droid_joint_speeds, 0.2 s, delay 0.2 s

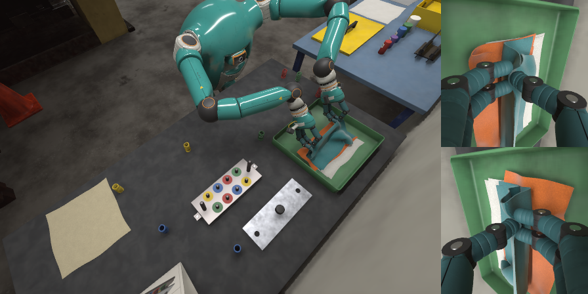R joints 101 48 -63 91 46 -77 -114, 696 -91 71, 66 2 -75, -75 -2 -66, 0, tips 0 -4 142, 12 7 144, -12 7 145. L joints 125 51 -100 93 -120 60 84, 690 98 71, 66 2 -75, 75 1 66, 0, tips 0 4 142, 12 -10 146, -12 -9 144. Torso joints 380. Base. Camera 807 -615 777, -42 30 -86, 64 76 -5

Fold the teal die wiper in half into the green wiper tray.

[-0.09, 0.04, -0.01, 0.13, 0.01, -0.03, 0.07, 1.00, 0.000, 0.000, 0.000, 0.000, 0.000, 0.000, 0.000, 0.000, 0.000, -0.06, 0.02, -0.01, 0.12, -0.04, 0.03, 0.08, 1.00, 0.000, 0.000, 0.000, 0.000, 0.000, 0.000, 0.000, 0.000, 0.000, 0.000, 0.000, 0.000, 0.00]
